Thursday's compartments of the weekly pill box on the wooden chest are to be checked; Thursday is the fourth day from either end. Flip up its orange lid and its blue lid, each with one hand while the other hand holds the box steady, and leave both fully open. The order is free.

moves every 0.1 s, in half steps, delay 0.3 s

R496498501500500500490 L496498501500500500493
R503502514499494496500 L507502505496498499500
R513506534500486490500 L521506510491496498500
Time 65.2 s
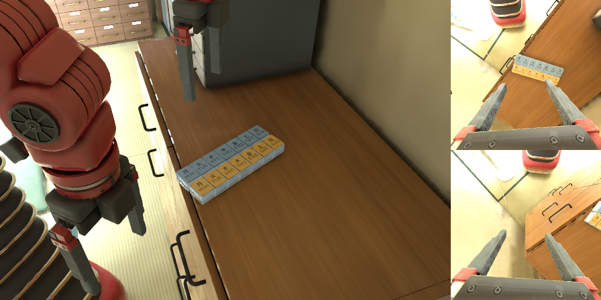C543 R464608317500600500545500589080e415544325 L489590386500600500545500590080e454528421

R525512558499476484500 L535514519485494495500
R530516575498468480500e484514530 L545522527480492494500
R537516586497464476500 L551532530478490492500
R539514588499462474500 L554536532478488490500
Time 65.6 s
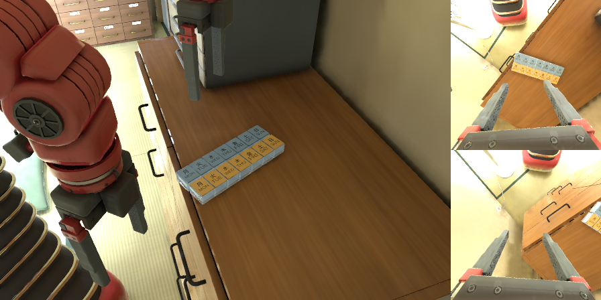C543 R466609320503600500540499592070e415546326 L491591387501600497543502590073e455528423

R536514582500466473500e486536538 L549538527479488488500
R533508569499470478500e492554551 L539534522483488489500
R528506557500476480500e501572563 L532530516485490489500
R524510554501476484500e508580578 L530530516487490488500
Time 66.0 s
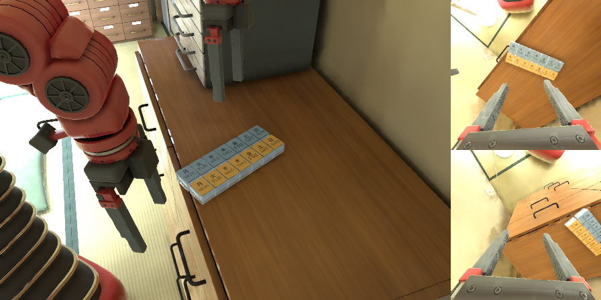C543 R473613337518598501516496599070e411550334 L501598393506598484537513592073e458537434

R526514564500474482500e509576590 L532540516487488486500
R527518572498470480500e505564591 L533542511486488483500
R524516564498474482500e501548571 L527530502488494482500e483566508
R519510549497480486500e500532547 L518518500491496486500e479584480
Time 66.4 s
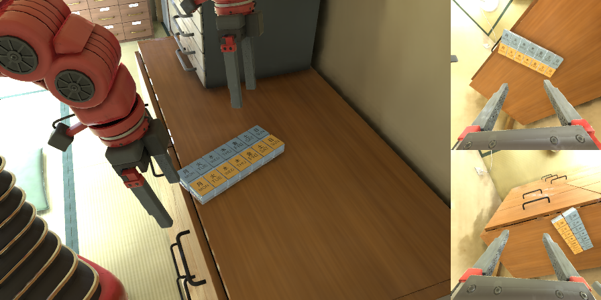C543 R478613346528596504502495600070e411559343 L507603395512597477533518593073e457542439

R513506534498486488500e501522533 L508520507492492491500e478596464
R511506530498486490500e500520529 L504526511493488495500e478580464
R511504530500486490500e500518527 L502526512495488495500e481562467
R515504544499482488500e503524532 L506522509494490491500e477558458
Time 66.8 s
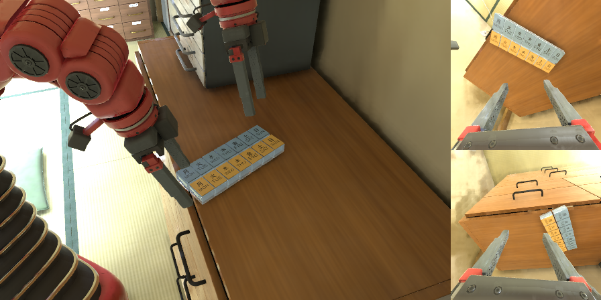C543 R483616357537593508486497599070e411569358 L512609397523593471530522593073e453557439

R523510562498476482500e501534543 L508526510493486487500e466564444
R531516579497468478500e503544553 L506536517493482485500e455572434
R535518587499464474500e503550551 L503542524493478485500e454572436
R537512590498462472500e503550542 L499540533495476485500e455562442
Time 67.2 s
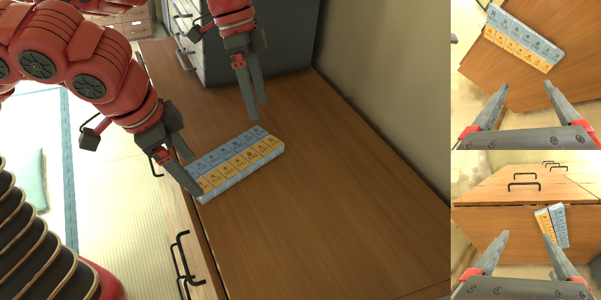C543 R486618365542590513475498597070e411573364 L514613399529590468524525594073e448568432

R536514591498464472500e501546535 L498538539499476484500e461560451
R534516593497464474500e501538524 L498534547501476484500e465560460
R536514591499464474500e501530514 L499528553505476483500e466558474
R530512584499466476500e503520503 L501522553507478484500e469548480
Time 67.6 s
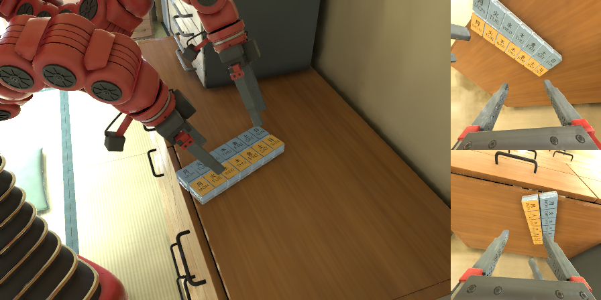C543 R492621378550584521456504590070e411579371 L515619403540586468515528595073e442577424

R525508568499472478500 L501514545507482486500
R515504544501482484500 L500506531506488491500
R505500523500490492500
L497498503502498498500
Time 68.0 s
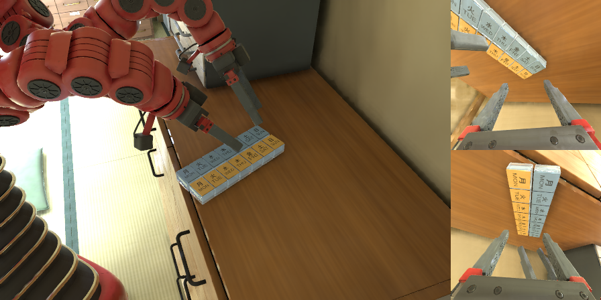C543 R499624395557576532438513577070e411585375 L515625414553582477504525597073e434588418

hold
hold
hold
hold
